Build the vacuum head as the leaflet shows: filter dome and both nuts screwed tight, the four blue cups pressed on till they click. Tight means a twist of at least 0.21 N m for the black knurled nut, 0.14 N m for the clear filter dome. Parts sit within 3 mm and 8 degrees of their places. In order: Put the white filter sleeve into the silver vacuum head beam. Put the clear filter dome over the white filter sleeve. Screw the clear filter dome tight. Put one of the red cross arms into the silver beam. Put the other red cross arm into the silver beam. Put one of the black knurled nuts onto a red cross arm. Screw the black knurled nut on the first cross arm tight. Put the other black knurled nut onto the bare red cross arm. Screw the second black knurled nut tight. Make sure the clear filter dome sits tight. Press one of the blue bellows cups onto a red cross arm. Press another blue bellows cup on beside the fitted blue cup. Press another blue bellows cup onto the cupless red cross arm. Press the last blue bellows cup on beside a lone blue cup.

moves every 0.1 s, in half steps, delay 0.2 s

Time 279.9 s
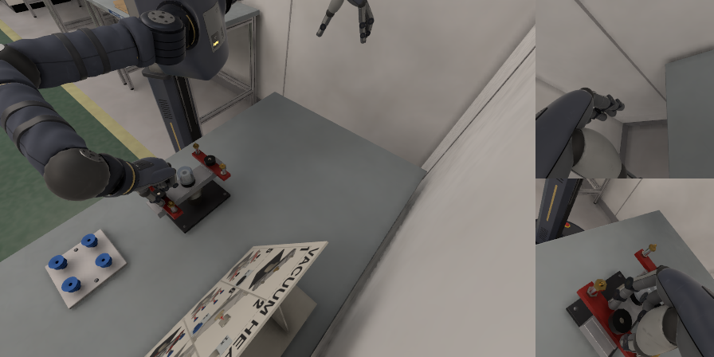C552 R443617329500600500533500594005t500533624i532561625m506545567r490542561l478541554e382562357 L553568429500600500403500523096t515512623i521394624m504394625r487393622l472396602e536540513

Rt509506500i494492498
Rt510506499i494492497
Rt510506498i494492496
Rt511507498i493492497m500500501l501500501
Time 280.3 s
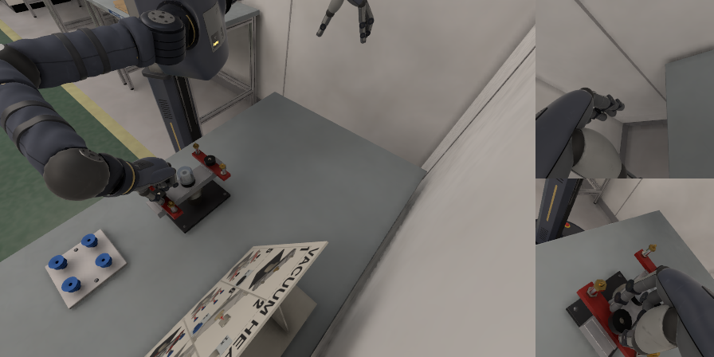C552 R443617329500600500533500594005t502533625i528561626m506545568r490542561l478540555e382562357 L553568429500600500403500523096t515512623i521394624m504394625r487393622l472396602e536540513

Rt512508497i493492496r500500501
Rt512509497i493491496
Rt512510497i494490497
Ri495489497
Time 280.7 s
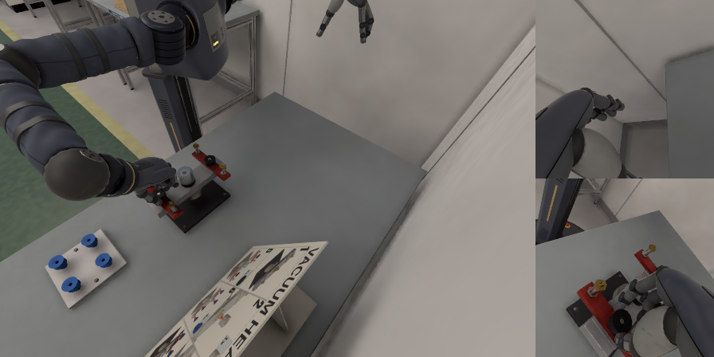C552 R443617329500600500533500594011t508529624i521565625m506545569r490542562l479540556e382562357 L553568429500600500403500523096t515512623i521394624m504394625r487393622l472396602e536540513

Rt505500500i496500500
Rt502498499i498502499
Rt502496499i500504499
Rt499497500i502503500
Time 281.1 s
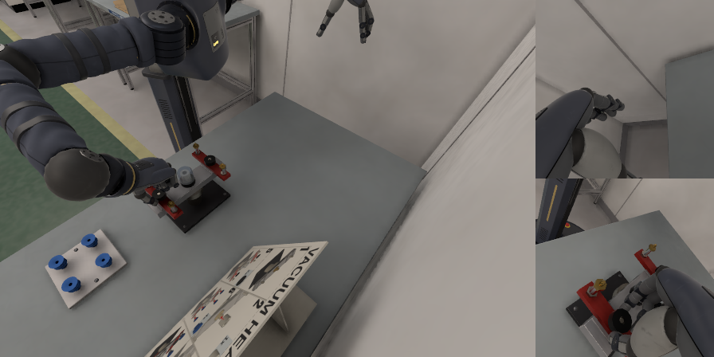C552 R443617329500600500533500594016t515526624i515568626m506545569r490542562l479540556e382562357 L553568429500600500403500523096t515512623i521394624m504394625r487393622l472396602e536540513

Rt493499500i508501500
Rt486504500i513497500
Rt484508500i514493500
Rt490509500i510492500
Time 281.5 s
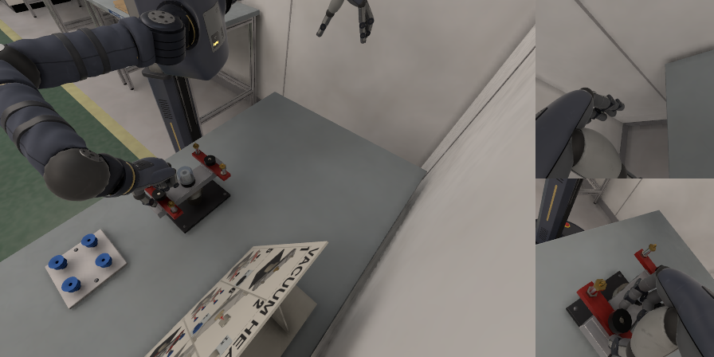C552 R443617329500600500533500594018t509524624i523569625m506545569r490542562l479540556e382562357 L553568429500600500403500523096t515512623i521394624m504394625r487393622l472396602e536540513

Rt499509499i502491499
Rt506511499i495489498
Rt509511499i493488497
Rt510507500i494491498
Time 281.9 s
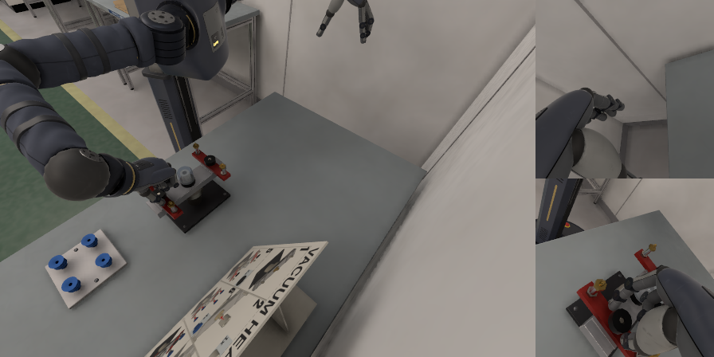C552 R443617329500600500533500594004t500533624i531561625m506545569r490542562l479540556e382562357 L553568429500600500403500523096t515512623i521394624m504394625r487393622l472396602e536540513

hold
Rt510507499i494492497
Rt511507498i493492496
Rt512507497i492492496
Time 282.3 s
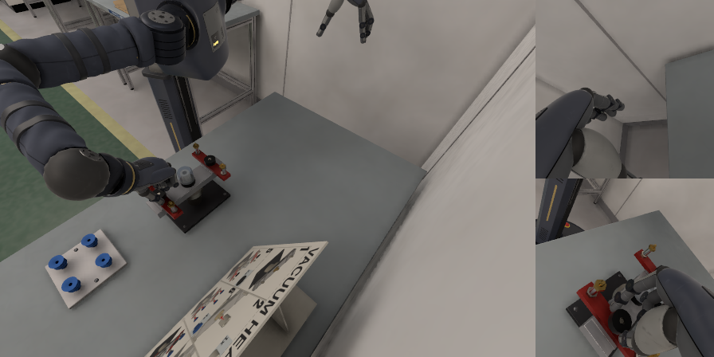C552 R443617329500600500533500594006t502533624i528561626m506545569r490542562l479540556e382562357 L553568429500600500403500523096t515512623i521394624m504394625r487393622l472396602e536540513

Rt513508497i493491496
Rt513510497i494490497
Rt511511497i495489497
Rt509512497
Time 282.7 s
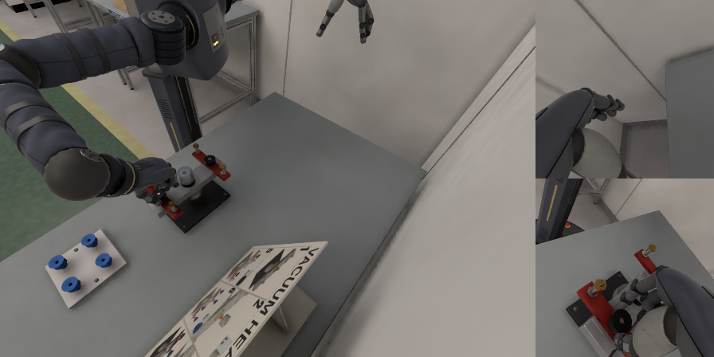C552 R443617329500600500533500594013t510528624i520566626m506545569r490542562l479540556e382562357 L553568429500600500403500523096t515512623i521394624m504394625r487393622l472396602e536540513

Rt503499500i497500500
Rt502496500i499503500
Rt500496499i500503499
Rt495498499i505502499
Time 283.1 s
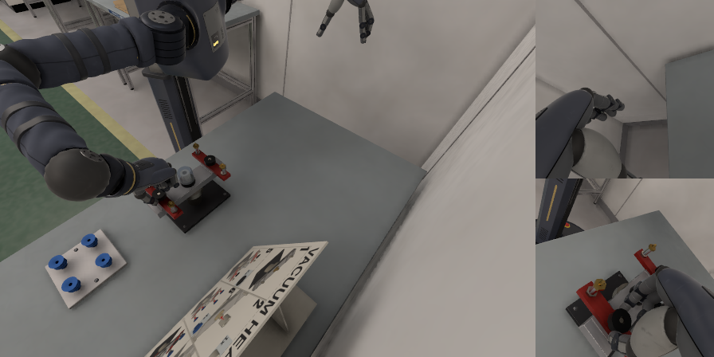C552 R443617329500600500533500594016t515526624i515568626m506545569r490542562l479540556e382562357 L553568429500600500403500523096t515512623i521394624m504394625r487393622l472396602e536540513

Rt488501500i511499500
Rt485506500i515495500
Rt487508500i513493500
Rt495509500i505491499
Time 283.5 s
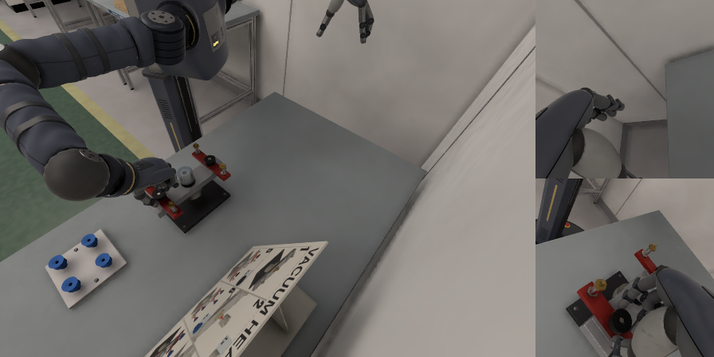C552 R443617329500600500533500594017t505525624i526568625m506545569r490542562l479540556e382562357 L553568429500600500403500523096t515512623i521394624m504394625r487393622l472396602e536540513

Rt503510500i497490499
Rt509512499i493488497
Rt510507500i494491498
hold
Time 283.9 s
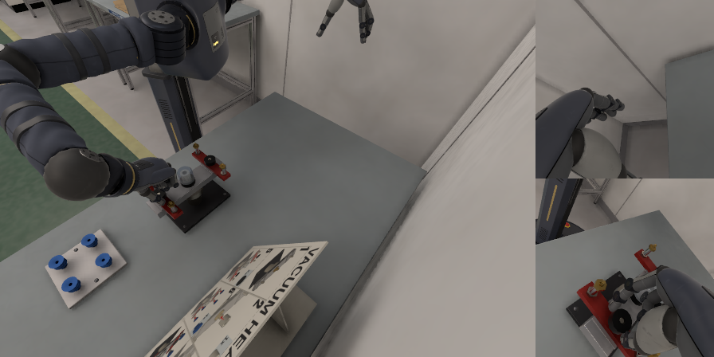C552 R443617329500600500533500594003t500534624i530560625m506545569r490542562l479540556e382562357 L553568429500600500403500523096t515512623i521394624m504394625r487393622l472396602e536540513

R500500500t510506499i494492497
Rt510507498i493492496
Rt511507497i493492496
Rt511508497i493491496
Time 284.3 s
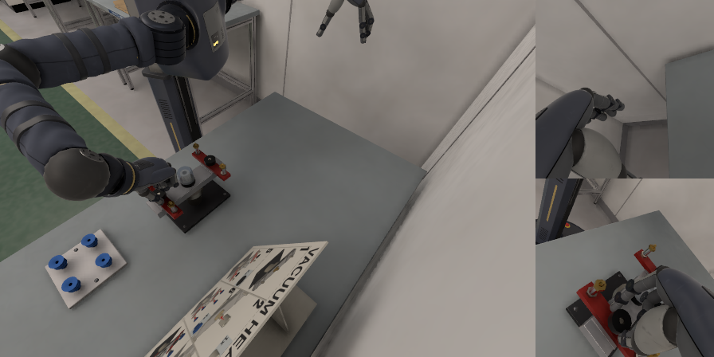C552 R443617329500600500533500594007t504532624i527562626m506545569r490542562l479540556e382562357 L553568429500600500403500523096t515512623i521394624m504394625r487393622l472396602e536540513

Rt512509497i494491497
Rt511510497i494490497
Rt509511497i496489497
Rt504499500i497500500
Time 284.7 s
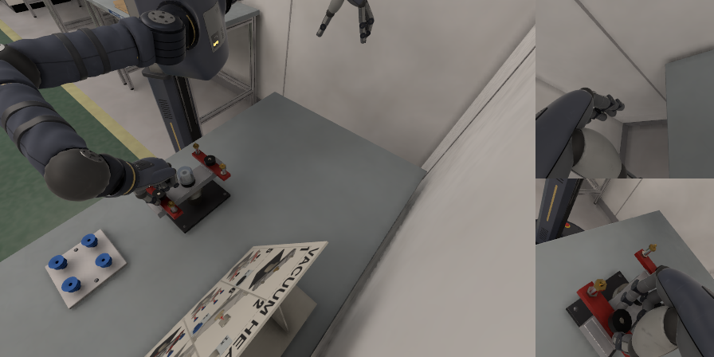C552 R443617329500600500533500594012t512528624i519566625m506545569r490542562l479540556e382562357 L553568429500600500403500523096t515512623i521394624m504394625r487393622l472396602e536540513

Rt502497500i499503500
Rt501495500i500504500
Rt497497500i502503500
Rt491499500i509500500
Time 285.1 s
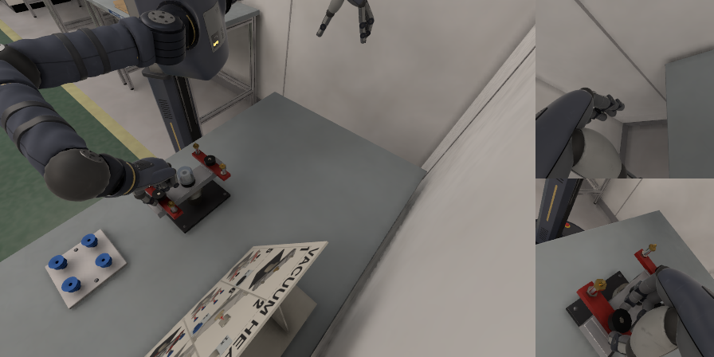C552 R443617329500600500533500594016t516525624i516569626m506545569r490542562l479540556e382562357 L553568429500600500403500523096t515512623i521394624m504394625r487393622l472396602e536540513

Rt485504500i513496500
Rt485507500i514493500
Rt491509499i508492499
Rt500510499i500491498
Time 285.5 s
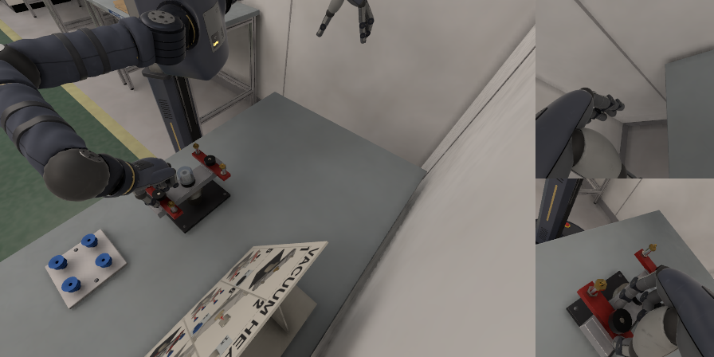C552 R443617329500600500533500594014t502527625i529566626m506545569r490542562l479540556e382562357 L553568429500600500403500523096t515512623i521394624m504394625r487393622l472396602e536540513

Rt508512499i495489497
Rt509511499i493489497
Rt510506500i495492498
Ri495492498
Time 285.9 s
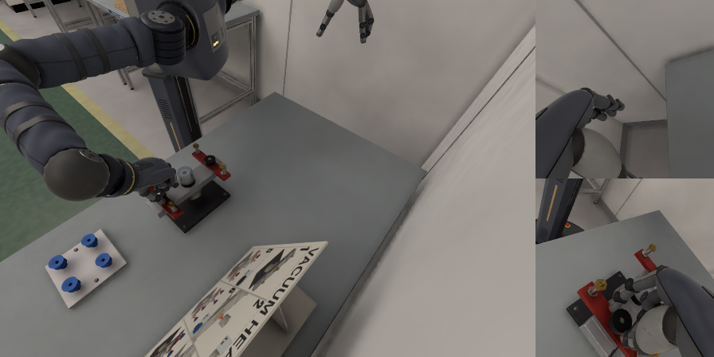C552 R443617329500600500533500594003t501535624i530560625m506545569r490542562l479540556e382562357 L553568429500600500403500523096t515512623i521394624m504394625r487393622l472396602e536540513

Rt510506499i494493497
Rt511506498i493492497
Rt512507497i493492496
Rt512508497i493491497
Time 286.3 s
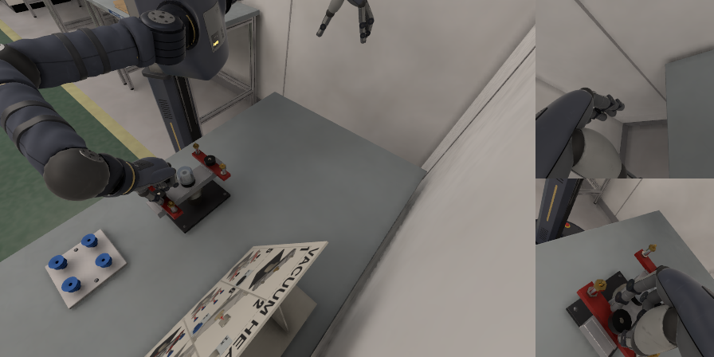C552 R443617329500600500533500594007t504532624i526562626m506545569r490542562l479540556e382562357 L553568429500600500403500523096t515512623i521394624m504394625r487393622l472396602e536540513

Rt512509497i494490497
Ri495490497
Rt508512497
Rt503498500i498502500
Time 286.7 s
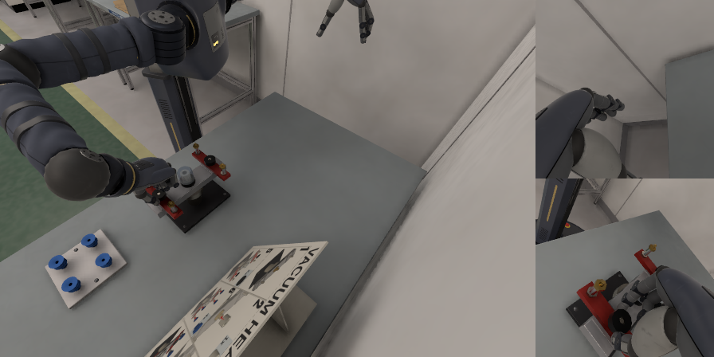C552 R443617329500600500533500594012t513528624i517566626m506545569r490542562l479540556e382562357 L553568429500600500403500523096t515512623i521394624m504394625r487393622l472396602e536540513

Rt502495500i499505500
Rt500496500i501504500
Rt494498500i506502500
Rt487502500i512497500
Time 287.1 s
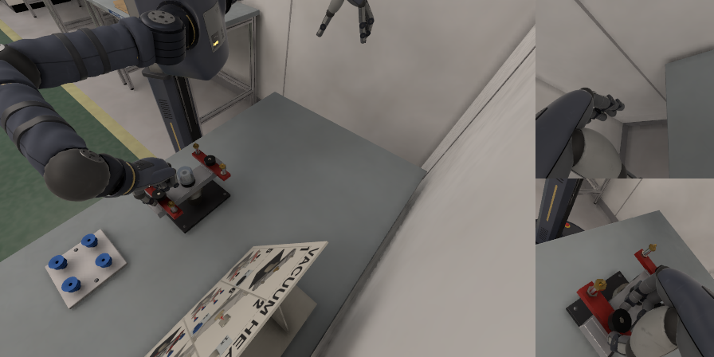C552 R443617329500600500533500594018t516524624i516569626m506545569r490542562l479540556e382562357 L553568429500600500403500523096t515512623i521394624m504394625r487393622l472396602e536540513

Rt484506500i515494500
Rt488508499i511492499
Rt496509499i503492499
Rt505511499i496489498
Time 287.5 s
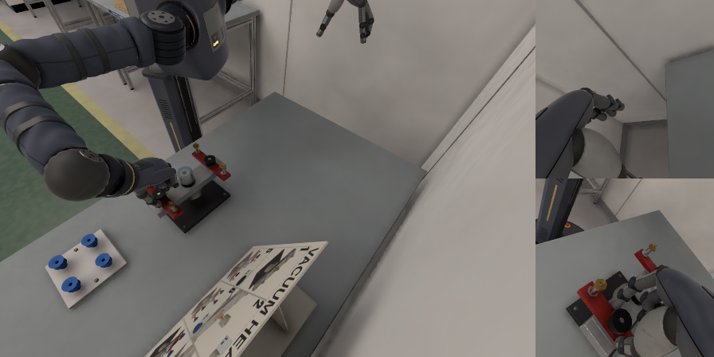C552 R443617329500600500533500594012t500528624i531565626m506545569r490542562l479540556e382562357 L553568429500600500403500523096t515512623i521394624m504394625r487393622l472396602e536540513

Rt509512499i493488497
Rt509507500i494491498
Rt509506499
Rt510506499i494492497
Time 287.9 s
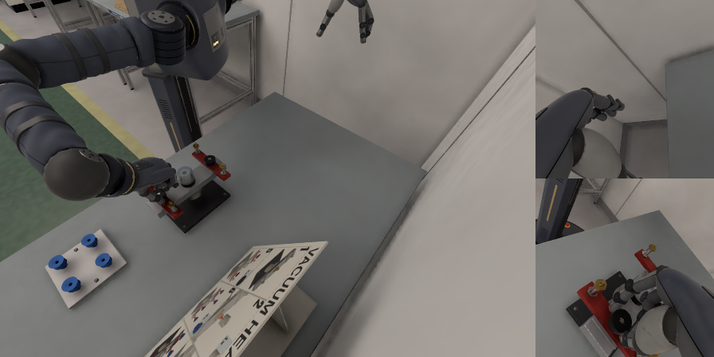C552 R443617329500600500533500594004t501534624i529560625m506545569r490542562l479540556e382562357 L553568429500600500403500523096t515512623i521394624m504394625r487393622l472396602e536540513

Rt511506498i494492496
Rt512507498i493492496
Rt512508497i493492496
Rt512509497i493491496
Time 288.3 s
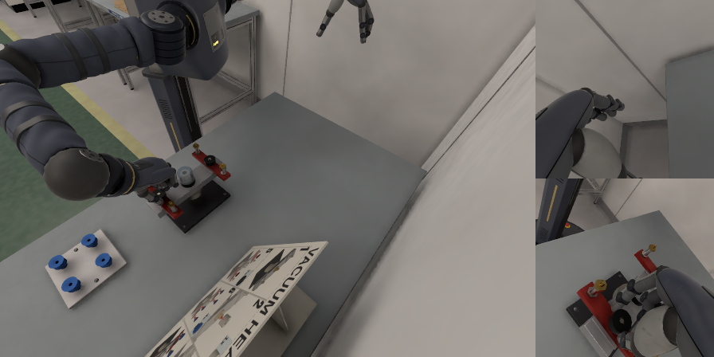C552 R443617329500600500533500594008t505531624i525563625m506545569r490542562l479540556e382562357 L553568429500600500403500523096t515512623i521394624m504394625r487393622l472396602e536540513

Rt511510497i494490497
Rt510511497i496489497
Rt504499500i497500500
Rt502497500i498503500
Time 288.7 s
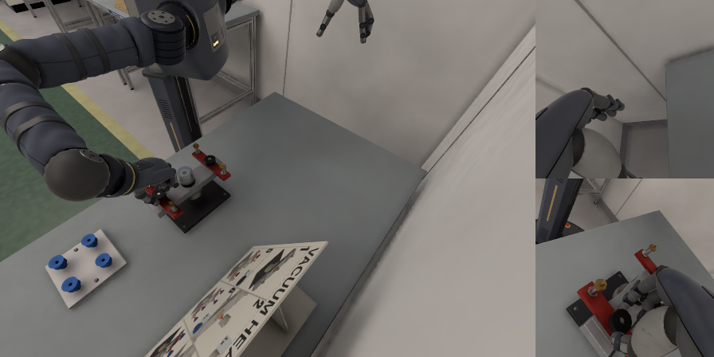C552 R443617329500600500533500594013t514528624i517566625m506545569r490542562l479540556e382562357 L553568429500600500403500523096t515512623i521394624m504394625r487393622l472396602e536540513

Rt500496500i499504500
Rt496497500i504502500
Rt490500500i510499500
Rt485505500i515495500
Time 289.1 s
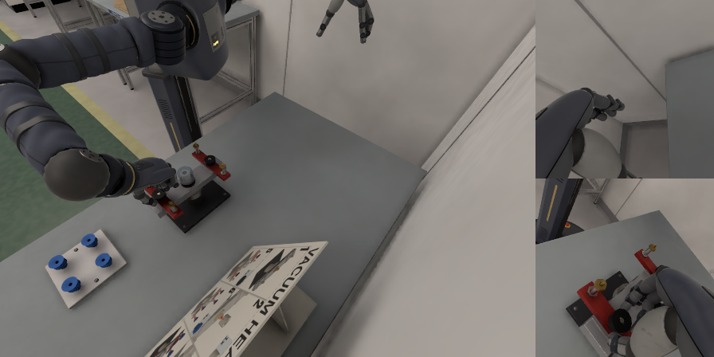C552 R443617329500600500533500594019t515524624i516570626m506545569r490542562l479540556e382562357 L553568429500600500403500523096t515512623i521394624m504394625r487393622l472396602e536540513

Rt486508500i514493500
Rt493509499i507492499
Rt502510499i499490498
Rt508512499i493488497
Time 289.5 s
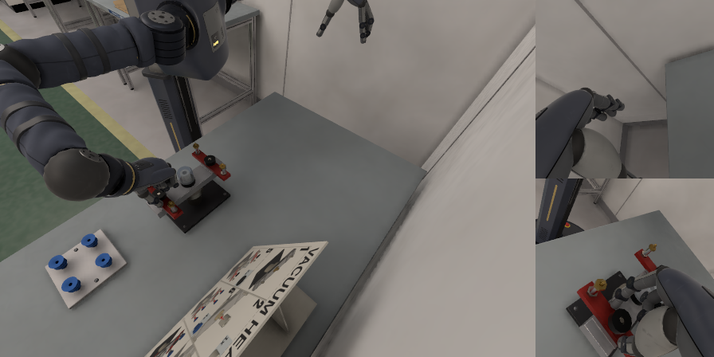C552 R443617329500600500533500594009t499530624i532563626m506545569r490542562l479540556e382562357 L553568429500600500403500523096t515512623i521394624m504394625r487393622l472396602e536540513

Rt510508500
Ri494491498
Rt510507499i494492497
Rt511507499i494492497
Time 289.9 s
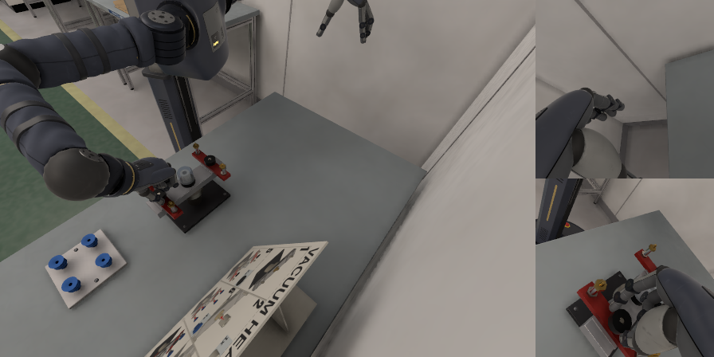C552 R443617329500600500533500594004t501533624i529561626m506545569r490542562l479540556e382562357 L553568429500600500403500523096t515512623i521394624m504394625r487393622l472396602e536540513

Rt512507498i493492496
Rt513507497i493491496
Rt513508497i493491496
Rt512510497i493490497
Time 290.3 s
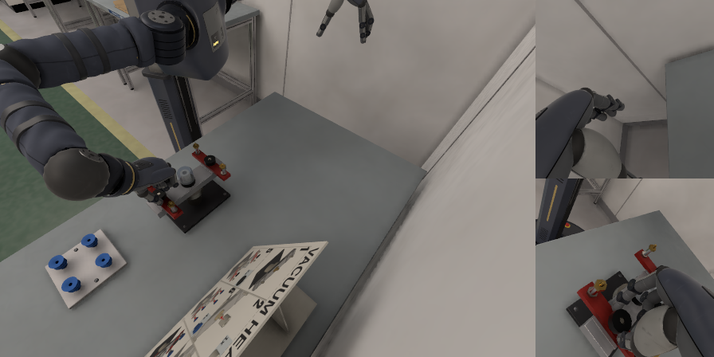C552 R443617329500600500533500594010t506530624i524564626m506545569r490542562l479540556e382562357 L553568429500600500403500523096t515512623i521394624m504394625r487393622l472396602e536540513

hold
Rt505500500i495499500
Rt503498499i498501499
Rt501496499i499503499
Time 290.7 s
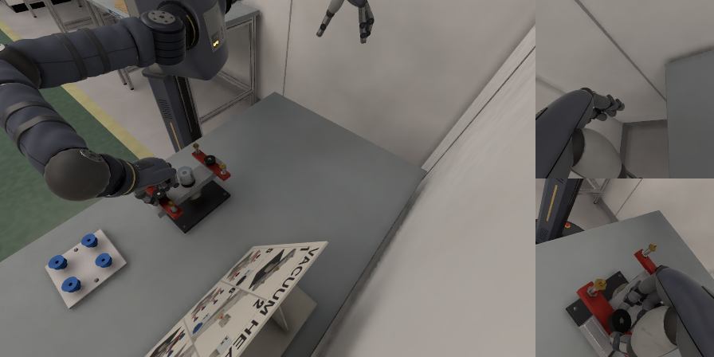C552 R443617329500600500533500594014t514527624i516567626m506545569r490542562l479540556e382562357 L553568429500600500403500523096t515512623i521394624m504394625r487393622l472396602e536540513

Rt499497499i502502499
Rt493499500i508500500
Rt486503500i513497500
Rt485507500i515493500
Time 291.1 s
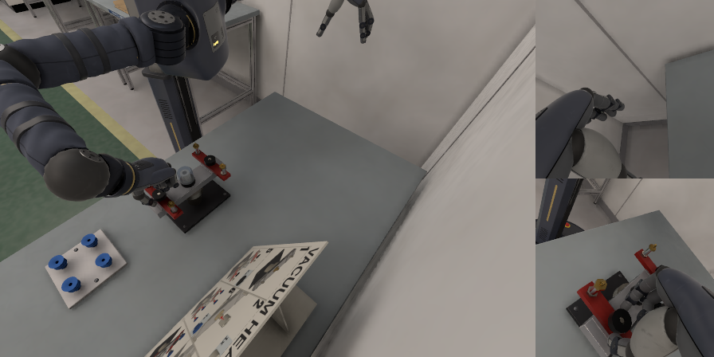C552 R443617329500600500533500594019t513523624i518570625m506545569r490542562l479540556e382562357 L553568429500600500403500523096t515512623i521394624m504394625r487393622l472396602e536540513

Rt490509500i510492500
Rt499510500i502491499
Rt506511500i495489498
Rt509511499i493488497
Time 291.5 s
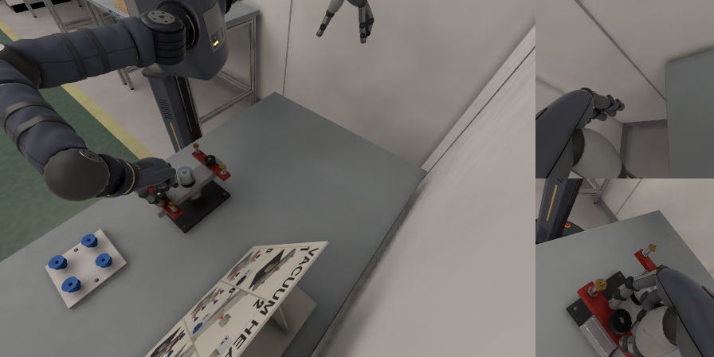C552 R443617329500600500533500594006t499532624i532561625m506545569r490542562l479540556e382562357 L553568429500600500403500523096t515512623i521394624m504394625r487393622l472396602e536540513

Rt510507500i494491498
Rt510506499i494492497
Rt511506499i494492497
R500502500t511507498i493492496
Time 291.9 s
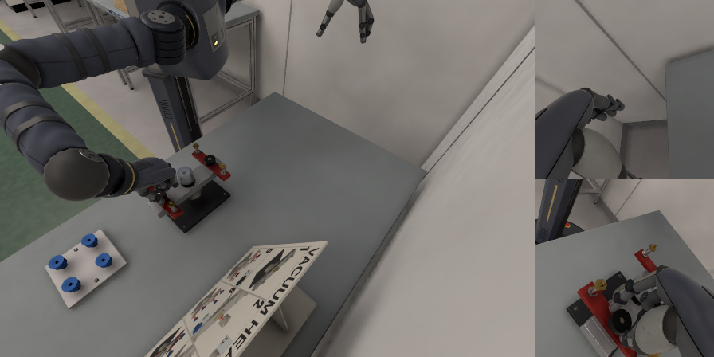C552 R443617329500600500533500594005t502533624i529561626m506545569r490542562l479540556e382562357 L553568429500600500403500523096t515512623i521394624m504394625r487393622l472396602e536540513

Rt511508498i492492497
Rt511509497i492492496
Rt511510497i493490497
Rt510511497
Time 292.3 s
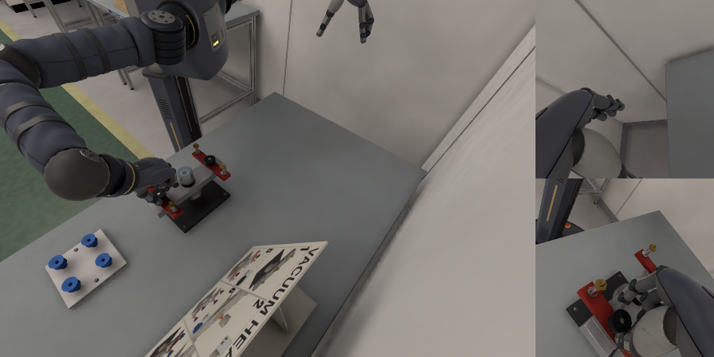C552 R443617329500600500533500594011t508529625i522565626m506545569r490542562l479540556e382562357 L553568429500600500403500523096t515512623i521394624m504394625r487393622l472396602e536540513

Ri497489497
Rt503499499i498501499
Rt501495499i499504499
Rt500495500i501504500
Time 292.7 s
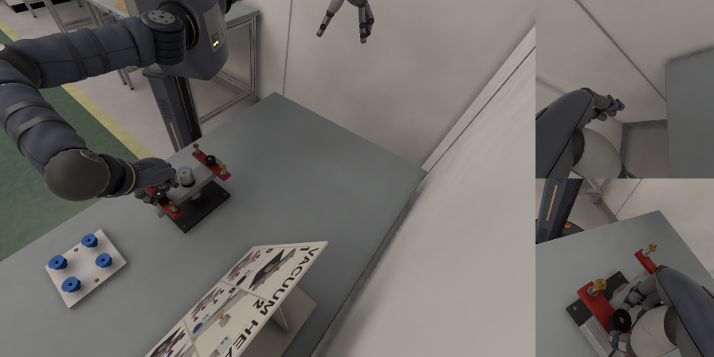C552 R443617329500600500533500594013t516528624i515566625m506545569r490542562l479540556e382562357 L553568429500600500403500523096t515512623i521394624m504394625r487393622l472396602e536540513

Rt495497500i505502500
Rt488501500i511498500
Rt484506500i515494500
Rt486508500i512493500
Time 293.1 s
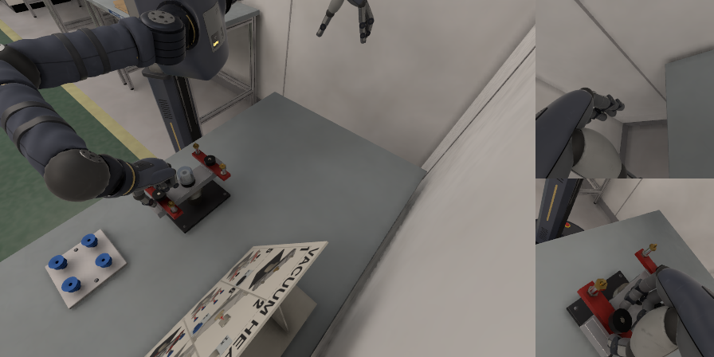C552 R443617329500600500533500594019t511524624i520569625m506545569r490542562l479540556e382562357 L553568429500600500403500523096t515512623i521394624m504394625r487393622l472396602e536540513

Rt495509500i505492500
Rt504511499i498490498
Rt509512499i493488497
Rt510507500i494491498
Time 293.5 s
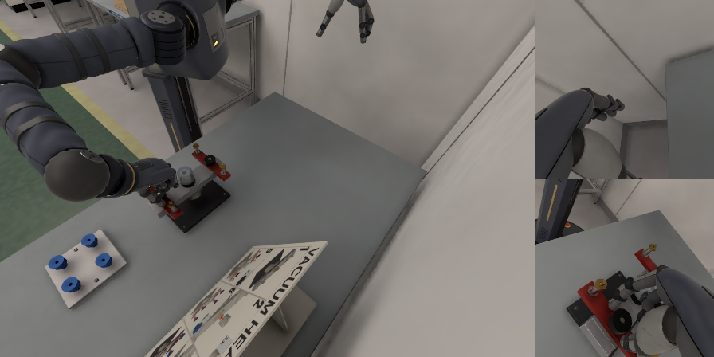C552 R443617329500600500533500594004t500533624i531560625m506545569r490542562l479540556e382562357 L553568429500600500403500523096t515512623i521394624m504394625r487393622l472396602e536540513

hold
Rt510506499i495492497
Rt510506498i493493496
Rt511507497
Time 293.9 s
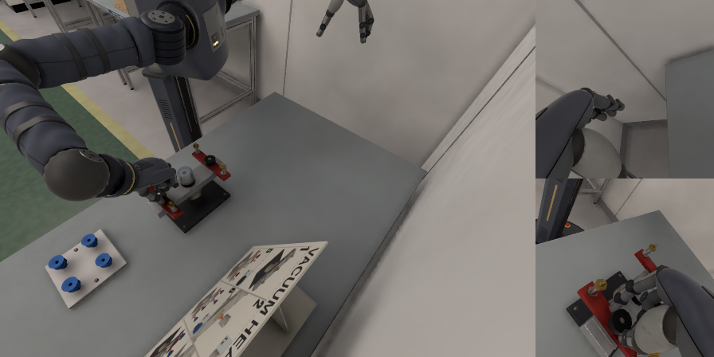C552 R443617329500600500533500594005t503533625i529560626m506545569r490542562l479540556e382562357 L553568429500600500403500523096t515512623i521394624m504394625r487393622l472396602e536540513

Rt512507497i493492496
Rt511509497i493491497
Rt511510497i494490497
Rt509511497i495489497
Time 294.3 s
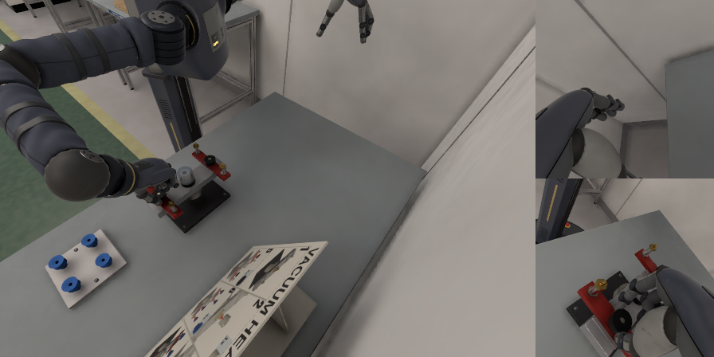C552 R443617329500600500533500594011t509529624i521565625m506545569r490542562l479540556e382562357 L553568429500600500403500523096t515512623i521394624m504394625r487393622l472396602e536540513

Rt504499500i496500500
Rt502497500i498503500
Rt501495500i500504500
Rt497497500i503503500
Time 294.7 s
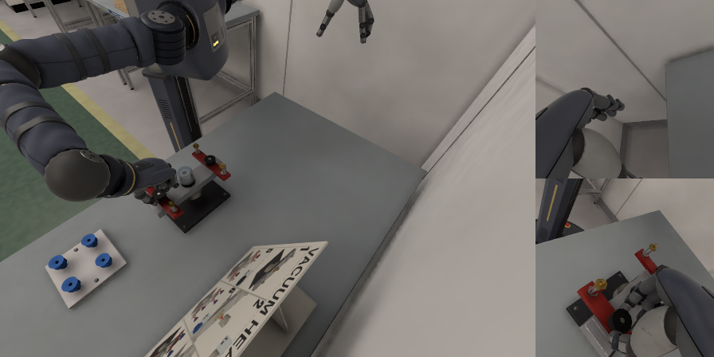C552 R443617329500600500533500594015t515526624i515567626m506545569r490542562l479540556e382562357 L553568429500600500403500523096t515512623i521394624m504394625r487393622l472396602e536540513

Rt491499500i509500500
Rt486504500i514496500
Rt485508500i514493500
Rt491509499i508492499
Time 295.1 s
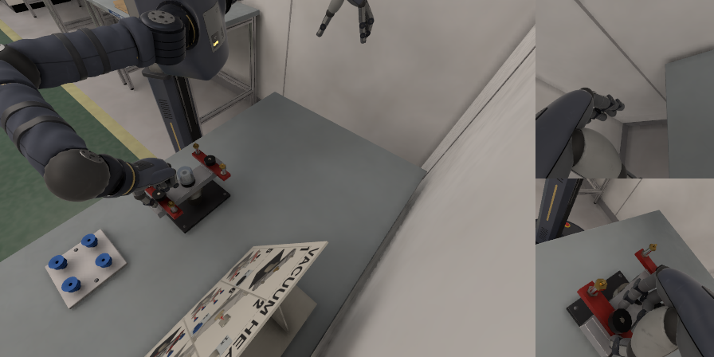C552 R443617329500600500533500594018t507524624i524569626m506545569r490542562l479540556e382562357 L553568429500600500403500523096t515512623i521394624m504394625r487393622l472396602e536540513

Rt500510499i500491498
Rt508511499i495489498
Rt509511499i493489497
Rt509506500i494491498
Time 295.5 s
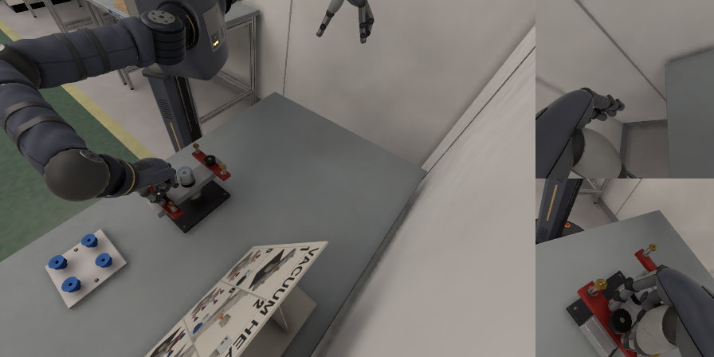C552 R443617329500600500533500594003t500534624i530560625m506545569r490542562l479540556e382562357 L553568429500600500403500523096t515512623i521394624m504394625r487393622l472396602e536540513

Rt510506499i495492497
Rt511506499i495492497
Rt512506498i494492496
Rt512507498i492492497
